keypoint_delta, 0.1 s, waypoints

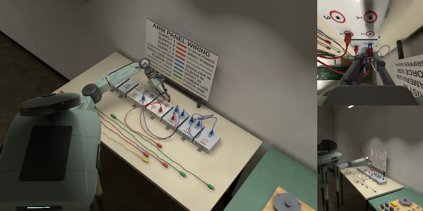R 131 1463 1389, 59 64 -49, 64 0 77, 15. Base. Camera 1586, 4 74 67, 100 -6 0

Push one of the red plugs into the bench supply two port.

R494520505509499512490499489 B500500500
